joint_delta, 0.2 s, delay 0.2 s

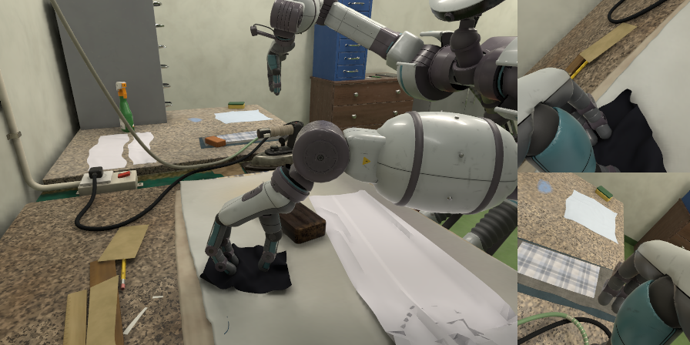R joints 166 46 -121 111 -78 116 -23, 646 -306 233, -1 1 -100, -23 -97 -1, 52, tips 22 21 153, 30 94 154, 6 94 154. L joints 111 51 -72 80 75 -56 6, 929 335 21, 2 0 -100, -93 36 -2, 37, tips 21 -28 153, 29 -85 155, 6 -86 154. Torso joints 286. Camera 1053 833 402, -27 -89 -37, -96 29 -2

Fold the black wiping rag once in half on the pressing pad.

R500500500499500500499501t500500500i500501501m500501500 L498500500500499503500484t500493500i500510500m500508500
